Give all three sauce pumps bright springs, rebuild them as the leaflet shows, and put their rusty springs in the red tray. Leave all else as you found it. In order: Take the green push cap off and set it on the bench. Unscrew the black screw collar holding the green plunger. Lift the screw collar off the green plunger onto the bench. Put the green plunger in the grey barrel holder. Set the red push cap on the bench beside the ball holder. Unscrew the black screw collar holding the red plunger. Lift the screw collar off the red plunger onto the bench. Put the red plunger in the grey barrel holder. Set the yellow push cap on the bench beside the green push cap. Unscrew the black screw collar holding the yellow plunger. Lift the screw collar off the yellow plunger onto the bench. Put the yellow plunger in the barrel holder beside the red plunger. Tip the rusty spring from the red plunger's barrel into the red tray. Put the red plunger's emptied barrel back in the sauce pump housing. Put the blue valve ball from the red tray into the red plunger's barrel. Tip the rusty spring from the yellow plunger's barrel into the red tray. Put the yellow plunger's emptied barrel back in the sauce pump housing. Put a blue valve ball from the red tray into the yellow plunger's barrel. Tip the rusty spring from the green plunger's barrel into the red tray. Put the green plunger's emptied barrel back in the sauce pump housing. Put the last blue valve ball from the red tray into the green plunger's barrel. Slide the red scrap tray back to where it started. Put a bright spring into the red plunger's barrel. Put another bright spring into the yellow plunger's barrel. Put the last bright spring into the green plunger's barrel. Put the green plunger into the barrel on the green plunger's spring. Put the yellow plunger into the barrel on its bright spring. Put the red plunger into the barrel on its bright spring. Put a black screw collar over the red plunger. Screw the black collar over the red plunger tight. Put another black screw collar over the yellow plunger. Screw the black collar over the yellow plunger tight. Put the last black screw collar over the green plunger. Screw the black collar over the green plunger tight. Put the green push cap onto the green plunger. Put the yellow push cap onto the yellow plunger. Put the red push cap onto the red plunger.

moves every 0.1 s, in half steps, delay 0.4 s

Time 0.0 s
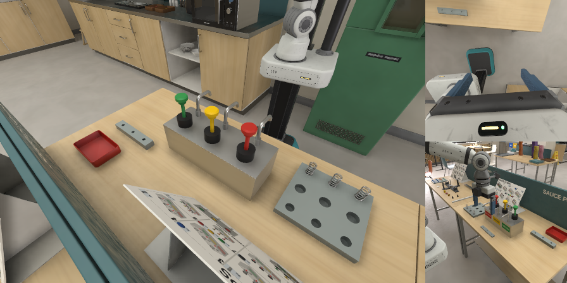C545 R505534486503600498414504551110e595458504

hold
B503500499
B510500496
B518500491
B527500484
B535499478
B542499474
R500500500 B546499471
B548499469
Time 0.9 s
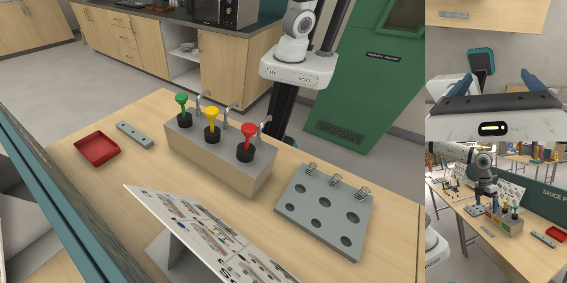C545 R501534480503600498415504552110e591458498

B548498467
B547498467
B543497469
B537497473
B529497479
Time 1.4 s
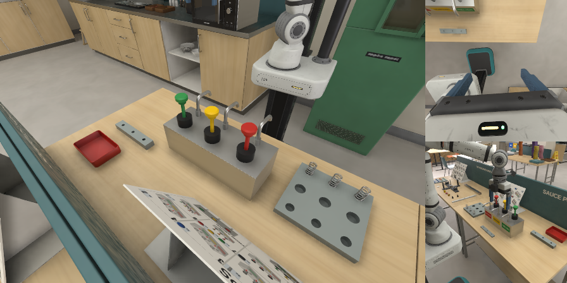C545 R486534467503600498418504558110e577458478

B520496488
B510496496
hold
hold
hold
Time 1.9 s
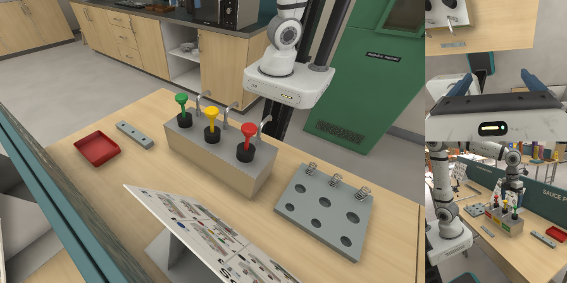C545 R474534460503600497423504564110e566458464

hold
hold
R502500499500500500466 B500500500
R501504484
R501510466
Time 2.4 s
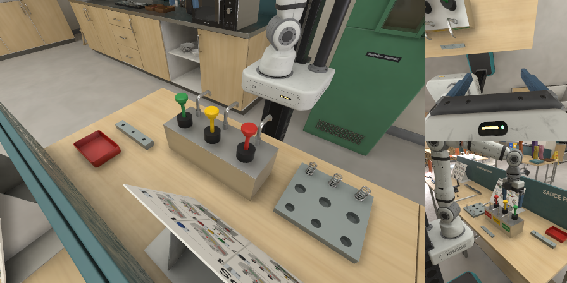C545 R474534460503600497423504564110e566458464

R501516444
R501520426
R500524415
R500526413
R498526414
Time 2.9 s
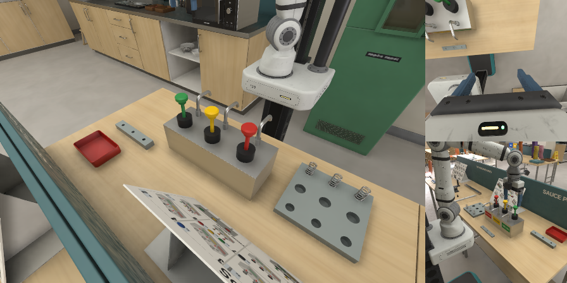C545 R474536455503600498423504564090e565458463

R498524414
R499524411
R500522411
R501524412
R503526411
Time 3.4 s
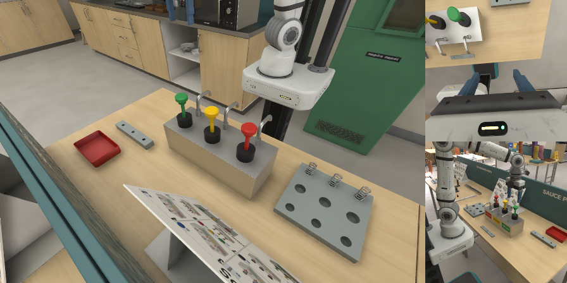C545 R474543429503600498423504564076e559458459

R500526411
R498526414
R496530419
R497538426
R499548438
